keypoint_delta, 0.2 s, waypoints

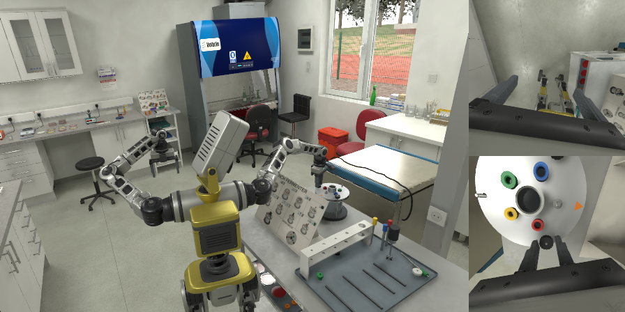R 432 833 1482, 0 100 0, -67 0 -74, 32. L -393 630 1332, 0 100 0, 97 0 24, 110. Base. Camera 1004, -3 39 92, 100 7 0

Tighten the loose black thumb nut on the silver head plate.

R500500500477500512523500488 L500500500 B500500500
